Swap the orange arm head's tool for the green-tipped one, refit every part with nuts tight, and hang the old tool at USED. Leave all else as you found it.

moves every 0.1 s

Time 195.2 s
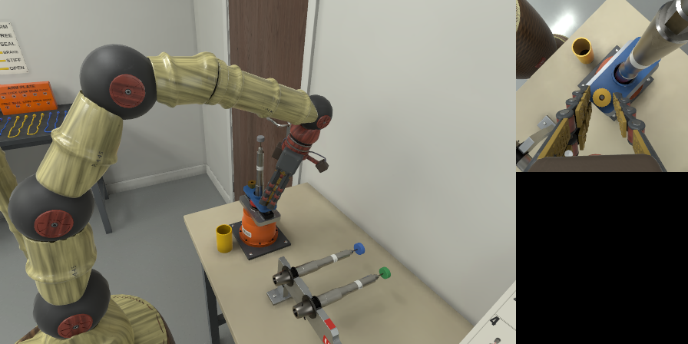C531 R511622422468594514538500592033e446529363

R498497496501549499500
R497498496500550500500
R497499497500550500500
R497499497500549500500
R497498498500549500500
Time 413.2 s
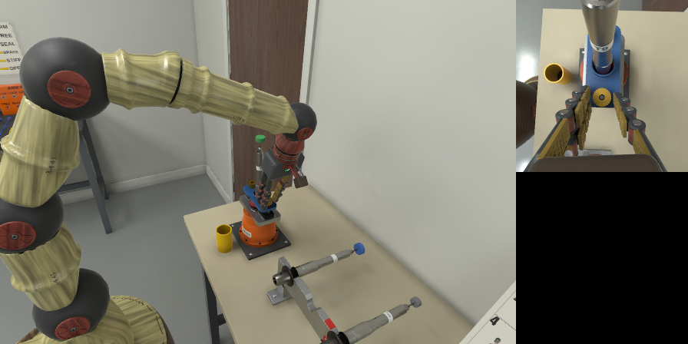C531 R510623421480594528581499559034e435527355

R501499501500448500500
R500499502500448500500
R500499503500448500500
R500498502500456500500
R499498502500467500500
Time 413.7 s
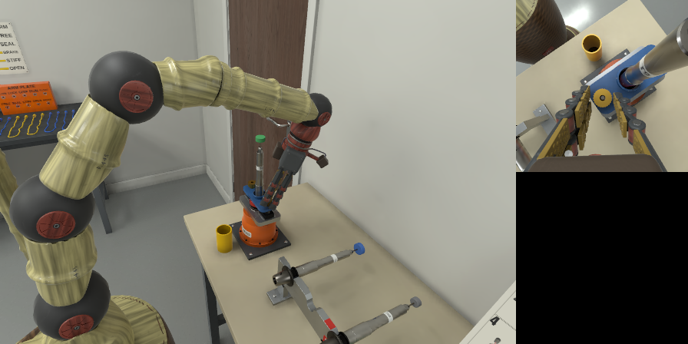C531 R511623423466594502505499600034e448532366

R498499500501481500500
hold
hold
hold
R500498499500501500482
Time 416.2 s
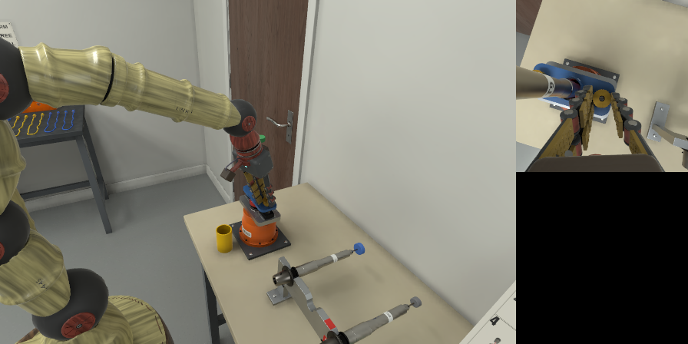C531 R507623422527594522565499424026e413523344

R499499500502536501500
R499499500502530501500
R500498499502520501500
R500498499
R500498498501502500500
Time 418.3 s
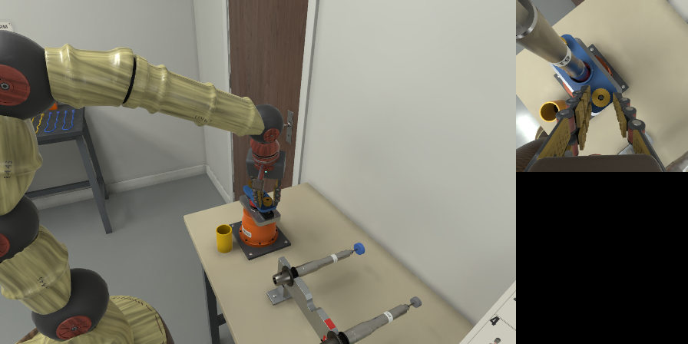C531 R509623421507594534598500481033e421524347

R503499500500449500500
R502499500500448500500
R502498500500448500500
R501499501500448500500
R501499501500448500500
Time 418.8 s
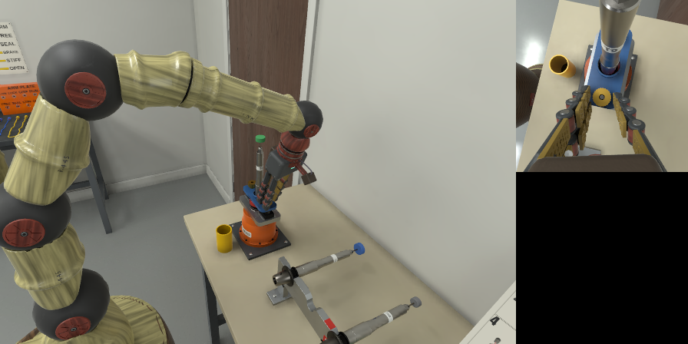C531 R510623421475594524569499572033e439528357

R501499502501447500500
R500499502501448500500
R499499502500456500500
R498499502500467500500
R499498501500481500500
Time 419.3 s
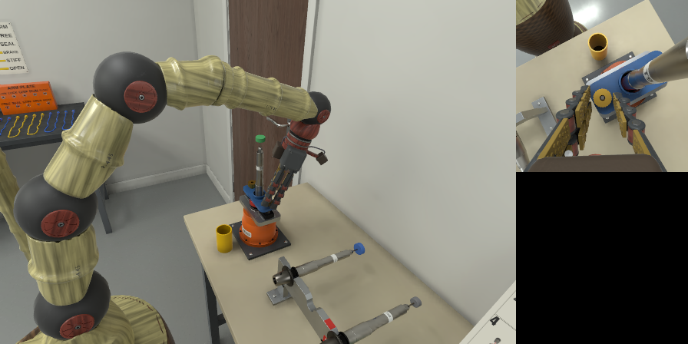C531 R511623423466594499495499600033e449533367

hold
hold
hold
R499499499500501500483
hold
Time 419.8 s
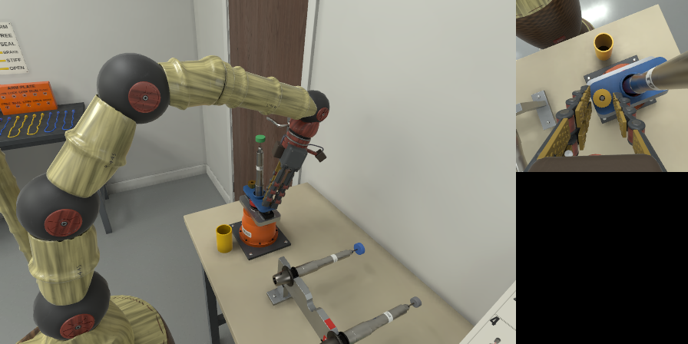C531 R511623423466594497489499599033e449533368

R499499498500502500500
R500498498501504500500
R500498497501512500500
R500498497500522500500
R499498496500535500500
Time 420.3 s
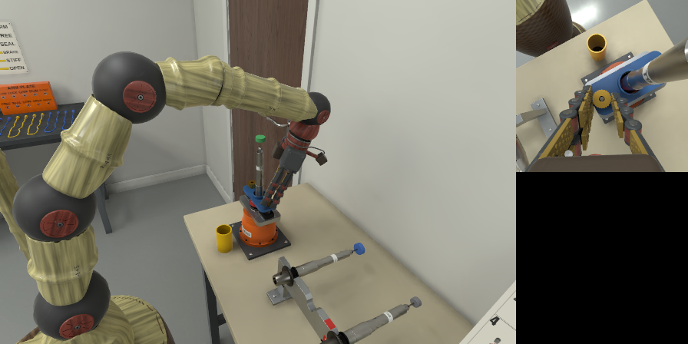C531 R510623423466594503506499600027e448532366

R499498495500545500500
R499498495499551500500
R498498495499552501500
R497498496499552501500
R497498496499552501500
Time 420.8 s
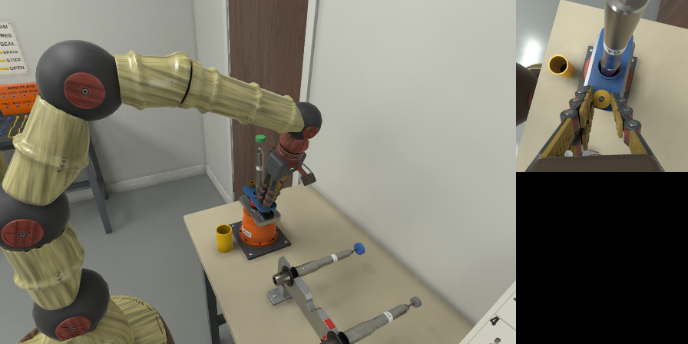C531 R510623422480594529580498560026e435527354

R497498497499552501500
R496498497499551502500
R496498498499550502500
R496498498500548502500
R497498498500545502500
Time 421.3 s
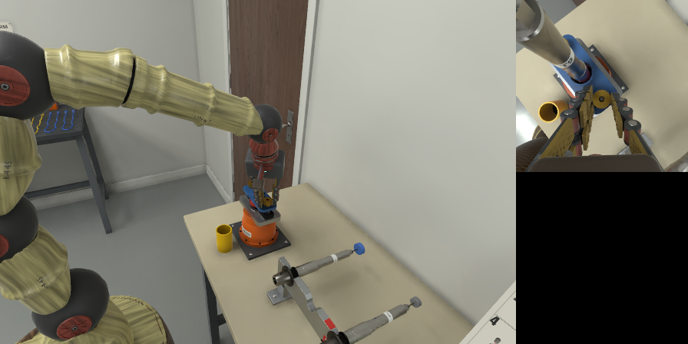C531 R508623421510594533597499474026e418524346

R497498499501543502500
R497498499501542501500
R497498499501540501500
R497498500501539501500
R498498500501535501500
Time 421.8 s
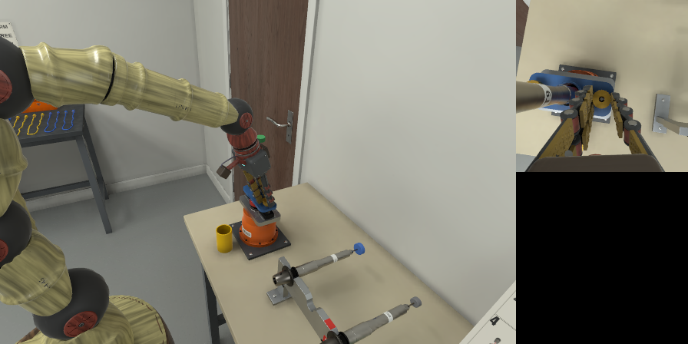C531 R507623422528594520559499420026e413523344

R498498500502530501500
R498498499502520501500
hold
hold
hold
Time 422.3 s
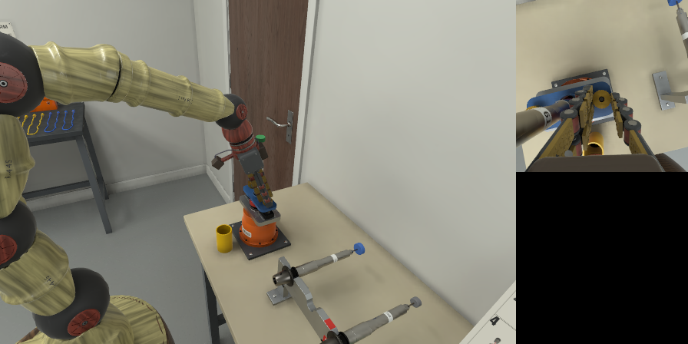C531 R507623422533594509526500403026e415523346

R499498498501499500514
R499498498501499500507
R499498498501498500500
R499498498500496501500
R500498497500488500500
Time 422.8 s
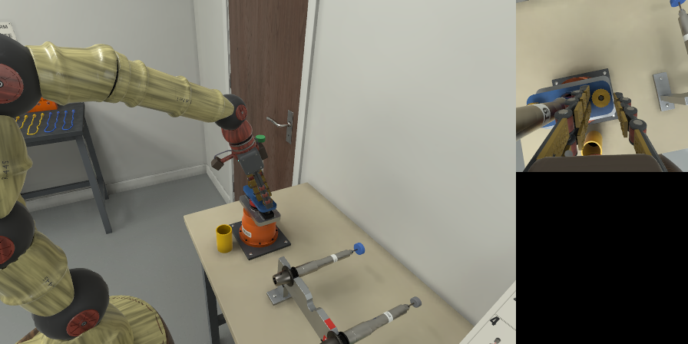C531 R507623422532594510530500405039e414523345

R501499497500478500500
R501499496501469500500
R502498496501463500500
R502498497500460500500
R502498498500459500500
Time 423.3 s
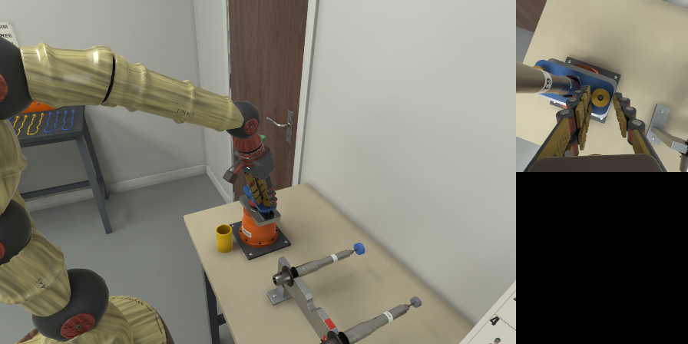C531 R508623421521594528579500438033e413523344

R502499498500458500500
R502499498500455500500
R503498498500452500500
R503499498500450500500
R503499499500449500500
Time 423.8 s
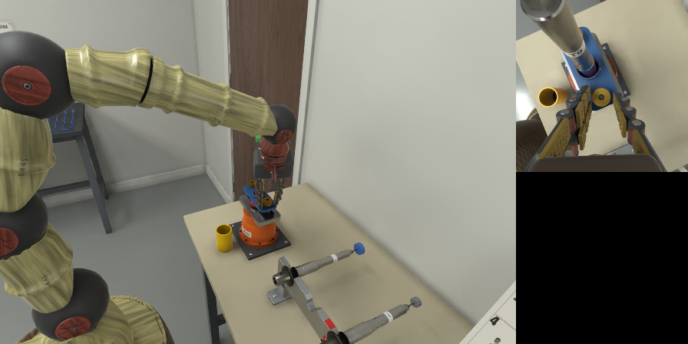C531 R509623421494594534599500516033e424524349

R502499500501448500500
R502499501501448500500
R502499501500448500500
R501499501500448500500
R500499502500448500500
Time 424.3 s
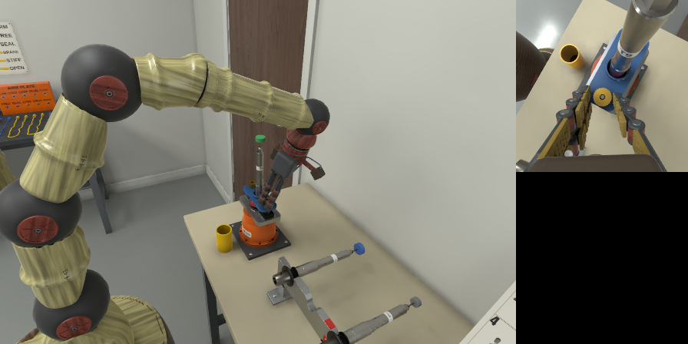C531 R511623422469594517546499589033e442529359

R500499502501448500500
R499499502500456500500
R499499502500467500500
R498498501500481500500
R499498499
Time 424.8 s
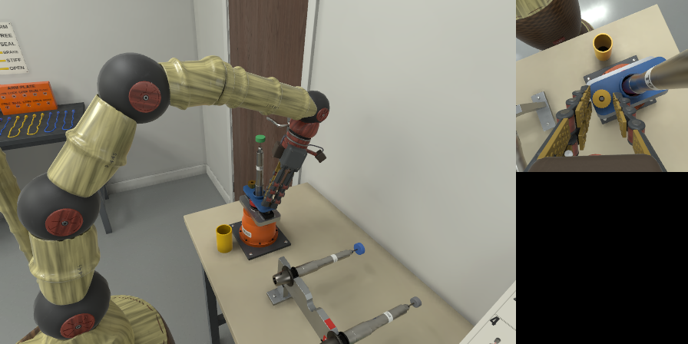C531 R510623423466594497488499599033e449533368

R500498498501499500500
hold
R500499499
hold
hold
R499498498500500500483
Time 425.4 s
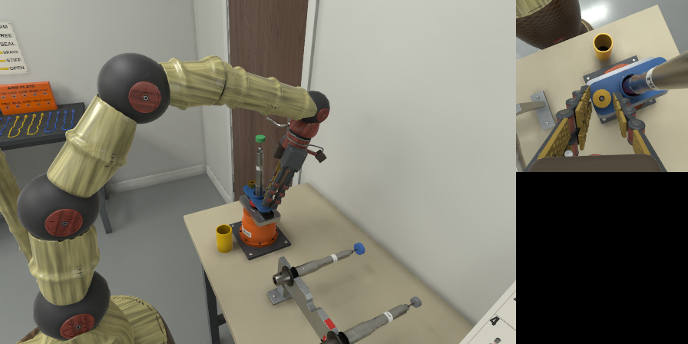C531 R511623423466594497488499599033e450533368

hold
R499498498500502499500
R500499499500504499500
R500499498500512500500
R500498497500522500500
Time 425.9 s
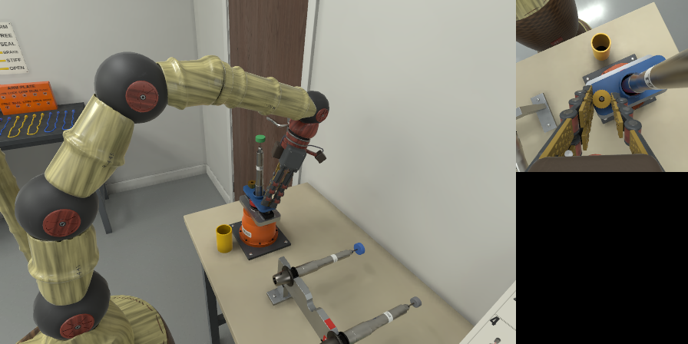C531 R510623423466594500496499600026e449533367

R500498496500535500500
R499498495500546500500
R499498495500551500500
R498498495499552500500
R497498496499552501500
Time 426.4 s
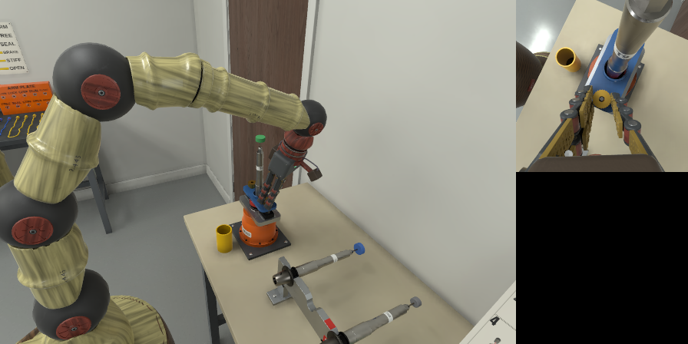C531 R510623422475594524567498574025e439528357

R497498496499552501500
R497498497499552501500
R496498497500552501500
R496498498500550501500
R496498498500548501500
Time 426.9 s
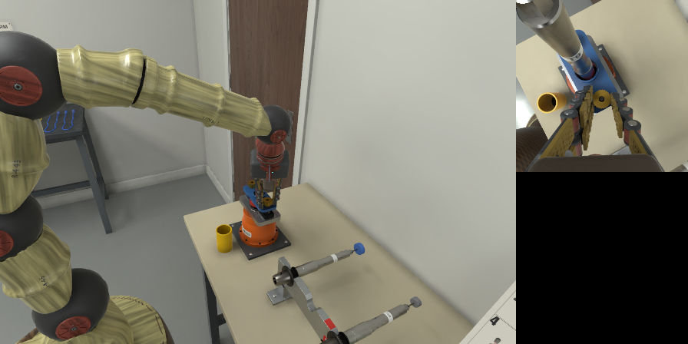C531 R509623421504594535600499491025e421524347

R497498498500545501500
R497498499500543501500
R497498499501541501500
R497498499501540501500
R497498500501540501500
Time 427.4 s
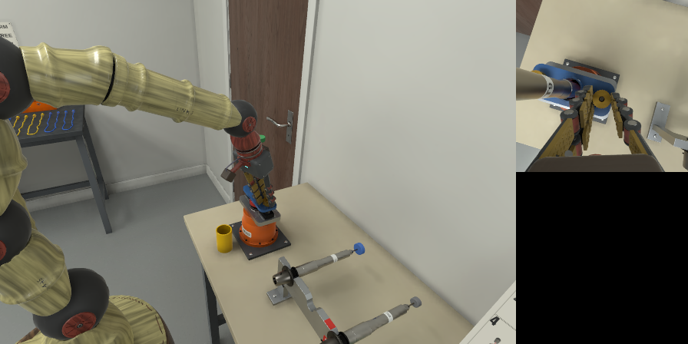C531 R508623422527594522565499424025e413523344

R498498500501536501500
R498498500501530501500
R498498499501519500500
R499498498501509500500
R499498498
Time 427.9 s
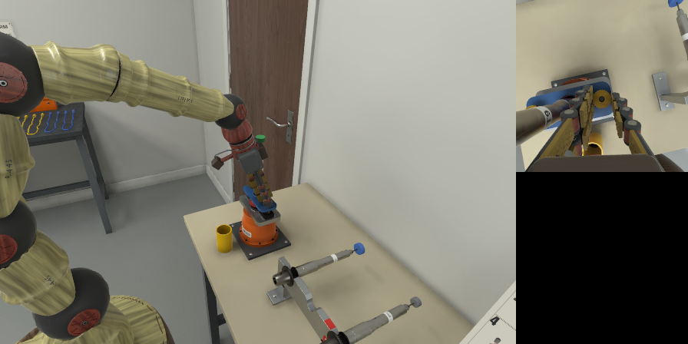C531 R507623422534594509526499404025e415523346

hold
R499498498501499501514
R499498498501499501508
hold
R499498498501498500500
